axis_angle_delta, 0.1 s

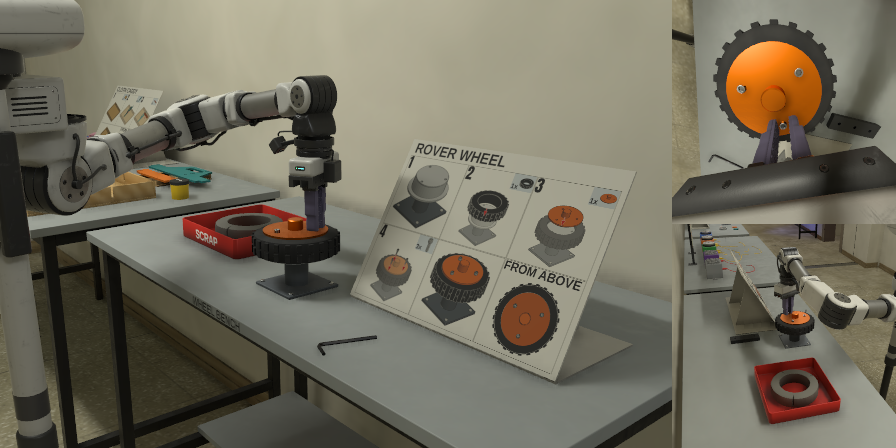R 599 -263 123, 0 0 -100, 92 39 0, 16. Base. Camera -201 -1178 438, 66 71 -25, 73 -68 0

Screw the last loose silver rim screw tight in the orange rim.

position: 0.0 0.0 0.1; rotation: 0.00 0.00 1.00 18.5; gripper: 2.3
base: 0.0 0.0 0.0
